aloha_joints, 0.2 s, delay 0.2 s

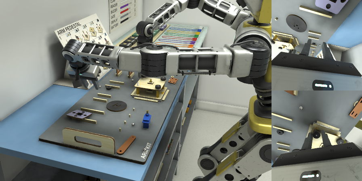R joints 113 8 -125 82 -60 65 115, 475 -27 79, 0 0 -100, -82 -57 0, 31. L joints 90 28 -94 37 -55 83 -82, 613 213 107, 2 -53 -85, 100 4 0, 37. Torso joints 360. Base. Camera 97 1110 588, 31 -84 -44, -94 -35 1
[1.572, 0.494, -1.633, 0.644, -0.967, 1.443, -1.433, 0.34, 1.973, 0.144, -2.176, 1.431, -1.049, 1.140, 2.014, 0.28, 0.360, 0.000, 0.000, 0.000]

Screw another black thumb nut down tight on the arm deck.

[1.571, 0.494, -1.633, 0.643, -0.967, 1.442, -1.434, 0.34, 1.894, 0.189, -2.057, 1.428, -1.173, 1.226, 1.085, 0.28, 0.361, 0.000, 0.000, 0.000]
